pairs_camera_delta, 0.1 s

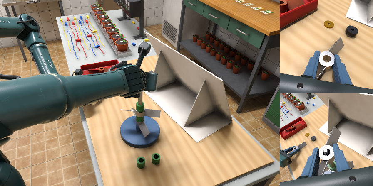R 2 -41 677, 13 -7 99, 99 10 -12, 29. L -186 9 979, 56 7 82, 72 44 -53, 29. Camera 656, 0 -77 -63

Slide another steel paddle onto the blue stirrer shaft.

R: position x=+0 y=+5 z=+4 rotation rx=+0.0 ry=+0.1 rz=-0.1 grip=-28 | L: position x=+0 y=+0 z=+0 rotation rx=-0.1 ry=+0.0 rz=+0.0 grip=-29
